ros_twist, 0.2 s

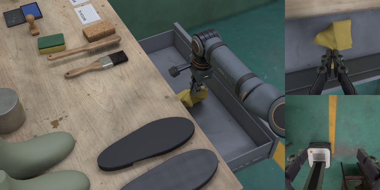R 641 -216 1015, 0 0 -100, 0 -100 0, 106. L 475 413 865, 19 -2 -98, 98 -10 19, 3. Camera -185 854 1694, 63 -24 -74, -41 -91 -6

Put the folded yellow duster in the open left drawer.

right_twist: {linear: {x: 0.000, y: 0.000, z: 0.000}, angular: {x: 0.00, y: 0.00, z: 0.00}}
right_gripper: {position: 0.106}
left_twist: {linear: {x: -0.129, y: 0.001, z: -0.112}, angular: {x: 0.01, y: 0.29, z: 0.03}}
left_gripper: {position: 0.001}
